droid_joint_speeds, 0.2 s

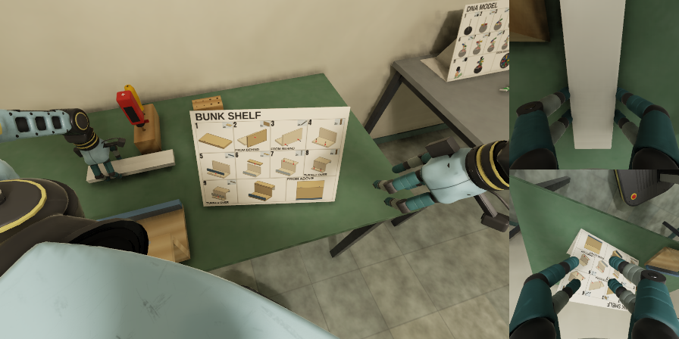R joints 82 59 -75 127 90 -74 -85, 420 -107 303, 19 37 -91, -89 46 0, 40, tips 19 -28 131, 19 28 131, -19 28 131, -19 -28 131. L joints 67 90 -113 68 111 -48 13, 281 652 31, 0 0 -100, -74 -68 0, 52, tips 19 33 130, 19 -36 131, -19 -34 131, -19 33 131. Torso joints 761. Base. Head 27 56. Camera 117 34 668, 49 25 -83, 45 -89 0

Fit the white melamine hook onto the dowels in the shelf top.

[0.02, -0.01, 0.01, -0.01, 0.02, -0.02, 0.00, 0.64, 0.000, 0.000, 0.000, 0.000, 0.000, 0.000, 0.000, 0.000, 0.000, 0.000, 0.000, 0.000, 0.19, 0.48, 0.28, 0.57, -0.49, -0.36, 0.29, 0.66, 0.000, 0.000, 0.000, 0.000, 0.000, 0.000, 0.000, 0.000, 0.000, 0.000, 0.000, 0.000, -0.008, 0.000, 0.000, 0.00, 0.00, 0.00]
